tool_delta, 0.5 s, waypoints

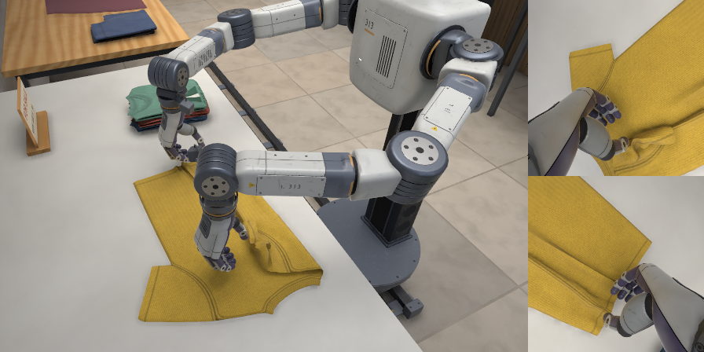R -184 624 791, 50 82 29, -71 57 -41, 32, tips 15 23 124, 21 70 125, 4 70 126, -13 70 122, -28 72 109. L -59 623 483, 50 82 29, 71 -57 41, 32, tips 15 -23 124, 21 -70 125, 4 -70 125, -12 -71 122, -27 -73 110. Base. Camera 685, 0 67 74, 100 0 0

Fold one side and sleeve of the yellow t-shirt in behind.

R502496500493500500488t500509500i500496500m500494499r500494500l500495500 L499510502506500500489t500495500i500509500m500505500r500505500l500504500
